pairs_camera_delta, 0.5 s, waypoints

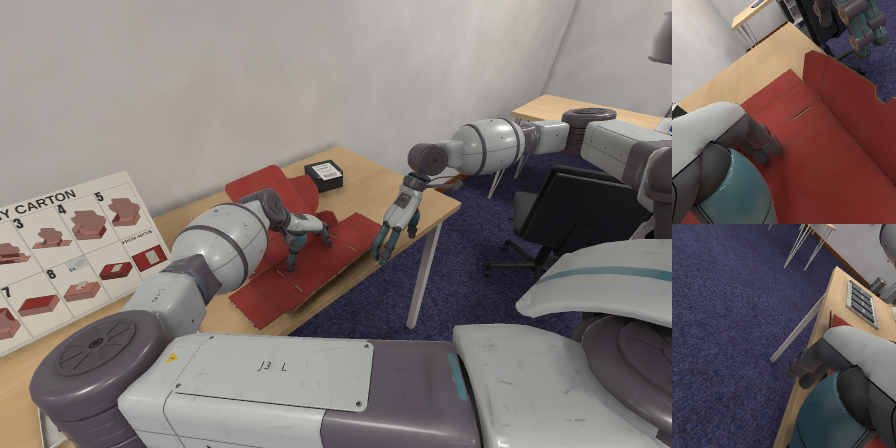R 174 62 884, 1 77 63, -72 45 -53, 119, tips 21 -14 152, 30 130 153, 5 130 154. L -78 87 920, 1 76 65, -69 48 -54, 119, tips 21 14 151, 30 -130 153, 6 -131 154. Base. Camera 1480, -1 -78 -62

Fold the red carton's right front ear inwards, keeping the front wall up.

R: position x=-47 y=-34 z=+33 rotation rx=-0.3 ry=+0.3 rz=-0.3 thumb thumb_x=+0 thumb_y=+0 thumb_z=+1 index index_x=+0 index_y=-1 index_z=+1 middle middle_x=+0 middle_y=+0 middle_z=+0 | L: position x=-1 y=+19 z=+16 rotation rx=-1.0 ry=+0.0 rz=-0.4 thumb thumb_x=+2 thumb_y=-6 thumb_z=+1 index index_x=+0 index_y=+0 index_z=+0 middle middle_x=-3 middle_y=-4 middle_z=+1 | base forward=+0 left=+0 turn_left=+0.0
